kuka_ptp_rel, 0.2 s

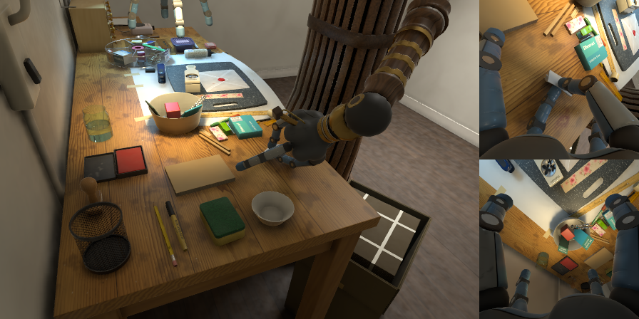R joints 18 44 -81 92 44 -97 -22, 583 74 277, 0 0 -100, 0 100 0, 195, tips 0 -110 179, 109 0 179, 0 109 179, -109 0 179. L joints -65 -26 83 64 76 -79 63, 404 437 36, 25 -69 -68, 23 -64 73, 0, tips 0 11 178, 120 0 175, 0 -8 177, -127 0 172. Torso joints 624. Camera 754 1012 489, -32 -74 -60, -93 36 5

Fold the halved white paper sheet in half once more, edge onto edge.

R: PTP_REL {A1 0.09, A2 -0.03, A3 -0.03, A4 0.11, A5 -0.02, A6 -0.04, A7 0.02}
L: PTP_REL {A1 0.50, A2 -0.30, A3 -0.91, A4 0.59, A5 -1.74, A6 1.16, A7 1.12}
L: SET_index({index_x -2.0, index_y 0.0, index_z 0.4})
